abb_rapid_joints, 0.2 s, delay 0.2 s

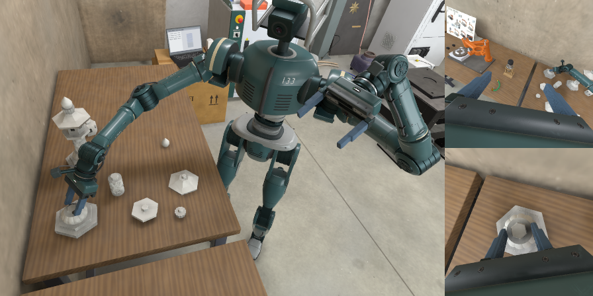R joints 59 42 -56 53 -129 57 28, 665 -444 926, 50 -16 -85, -30 -95 0, 50. L joints 85 55 -28 121 -95 90 30, 435 199 1386, 74 -45 -50, -52 -85 0, 110. Torso joints 479. Base. Camera 995 170 1770, -69 -24 -69, -41 90 10
T_ROB_R: MoveAbsJ [58.5,41.7,-56.1,53.0,-129.2,56.5,27.6], vmax, fine, tool0;
T_ROB_R: g_MoveTo 50.0;
T_ROB_L: MoveAbsJ [85.2,55.0,-28.1,121.1,-95.2,90.4,30.4], vmax, fine, tool0;
T_ROB_L: g_MoveTo 110.0;
Set_torso [479.4];
Set_base [0.0,0.0,0.0];

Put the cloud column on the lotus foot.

T_ROB_R: MoveAbsJ [57.8,48.1,-55.5,67.4,-131.1,64.9,38.2], vmax, fine, tool0;
T_ROB_R: g_MoveTo 73.0;
T_ROB_L: MoveAbsJ [85.3,55.0,-28.1,121.1,-95.2,90.4,30.4], vmax, fine, tool0;
